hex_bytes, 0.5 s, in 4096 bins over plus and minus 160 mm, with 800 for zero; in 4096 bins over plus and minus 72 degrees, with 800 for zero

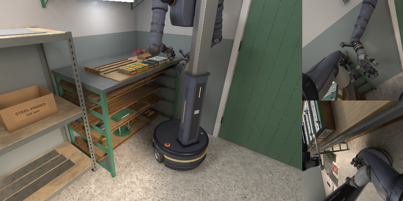R 269 485 1596, -29 11 -95, -55 79 26, 45, tips 15 17 124, 21 77 125, 4 77 125, -12 78 122, -27 80 109. L 211 406 1618, 30 93 19, -60 34 -72, 0, tips 18 -37 107, 20 -51 108, 7 -45 65, -10 -43 57, -22 -42 52. Base. Camera 1314, 1 46 89, 100 -1 0

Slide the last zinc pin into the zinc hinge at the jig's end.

8008008008008008008748008008008008008008008008008008008008008008006E280C7D9800800800FEA800800800800800800800800800800800800800800800800800800
